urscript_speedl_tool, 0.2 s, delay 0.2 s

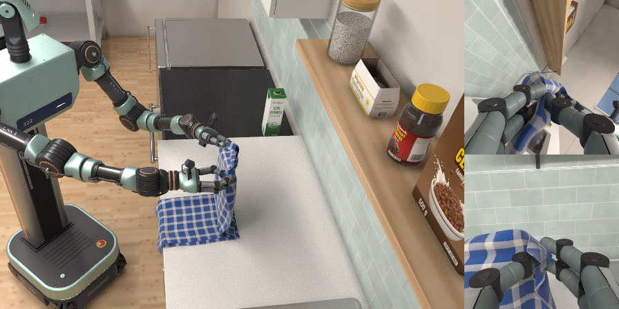R 74 1000 967, 99 0 15, 15 0 -99, 0, tips 0 -8 146, 12 6 148, -12 5 147. L 64 1024 1143, 53 -34 -78, -78 -55 -29, 0, tips 0 7 146, 12 -3 148, -12 -4 146. Camera 2194, 6 68 73, 100 -9 0

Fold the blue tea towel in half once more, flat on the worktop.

speedl(in_tool([0.084, -0.003, -0.002, 0.00, 0.00, 0.00]), a=5) # right
rq_move(255) # right
set_thumb([0.000, 0.000, 0.000]) # right
set_index([0.000, 0.000, 0.000]) # right
set_middle([0.000, 0.000, 0.000]) # right
speedl(in_tool([0.050, 0.060, 0.021, -0.09, -0.07, -0.05]), a=5) # left
rq_move(255) # left
set_thumb([0.000, 0.000, 0.000]) # left
set_index([0.000, 0.000, 0.000]) # left
set_middle([0.000, 0.000, 0.000]) # left
